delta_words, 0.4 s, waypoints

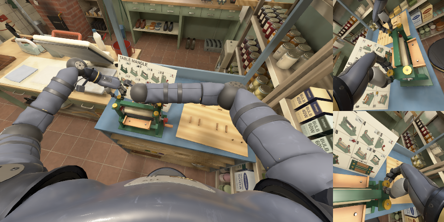R -41 525 367, 0 100 0, 61 0 79, 17, tips 16 30 124, 24 62 126, 6 62 126, -10 43 56, -22 41 51. L -266 524 416, 1 100 0, -99 0 -14, 17, tips 15 -30 124, 24 -62 125, 6 -63 125, -10 -43 56, -22 -41 51. Base. Camera 747, 0 85 52, 100 0 0

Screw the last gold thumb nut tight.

R up 1 ccw 22 open 5t500496500i500503500m500503500r500500500l501499501 L up 2 near 1 ccw 22 open 6t501504500i500496500m500497500r501501500l500501500 B500500500
